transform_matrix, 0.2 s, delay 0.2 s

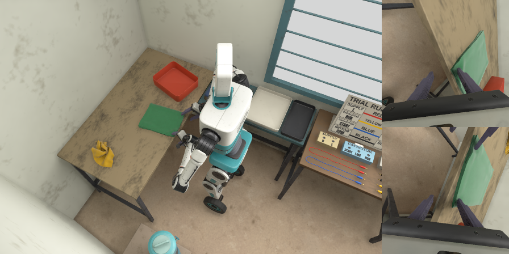R 383 -125 790, 64 21 -74, 70 23 67, 76. L 361 75 790, 64 -20 -74, 70 -22 68, 76. Base. Camera -273 875 2596, 28 -44 -85, -88 -47 -4
right matrix: -0.314 0.703 0.639 0.383 0.950 0.234 0.209 -0.125 -0.002 0.672 -0.740 0.790; gripper: 0.076
left matrix: 0.303 0.703 0.643 0.361 0.953 -0.224 -0.204 0.075 0.001 0.675 -0.738 0.790; gripper: 0.076
base: 0.000 0.000 0.000

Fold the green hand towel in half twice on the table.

right matrix: -0.313 0.706 0.636 0.377 0.950 0.235 0.208 -0.125 -0.002 0.669 -0.744 0.788
left matrix: 0.303 0.706 0.640 0.358 0.953 -0.225 -0.203 0.075 0.001 0.672 -0.741 0.788
